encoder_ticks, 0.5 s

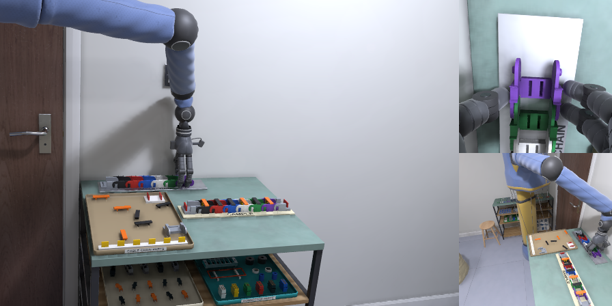R joints 86 26 -124 66 -55 9 -96, 908 -283 33, 1 -1 -100, -64 -77 0, 62, tips 0 -43 176, 15 42 178, -15 42 178. Torso joints 905. Base. Camera -618 -1371 717, 83 48 -29, 52 -85 10
3021,2345,638,2802,1420,2147,961,62,0,-43,176,15,42,178,-15,42,178,905,0,0,2048

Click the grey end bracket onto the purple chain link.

3025,2346,639,2805,1418,2148,962,73,0,-49,176,15,47,178,-15,47,178,905,0,0,2048
